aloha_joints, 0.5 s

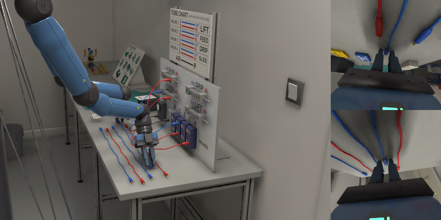R joints -28 23 47 -30 -89 124, 490 -126 23, 0 -58 -82, 100 -1 0, 18. L joints 13 15 60 -36 -70 88, 499 439 24, 1 57 -82, -100 1 -1, 19. Torso joints 821. Base. Camera 29 -1515 734, 34 89 -31, 94 -35 2
[0.227, 0.261, 1.053, -0.632, -1.219, 1.528, 0.20, -0.489, 0.408, 0.825, -0.531, -1.558, 2.168, 0.20, 0.821, 0.000, 0.000, 0.000]

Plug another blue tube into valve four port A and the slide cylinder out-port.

[0.227, 0.277, 1.005, -0.638, -1.198, 1.544, 0.20, -0.487, 0.423, 0.778, -0.528, -1.528, 2.182, 0.20, 0.820, 0.000, 0.000, 0.000]
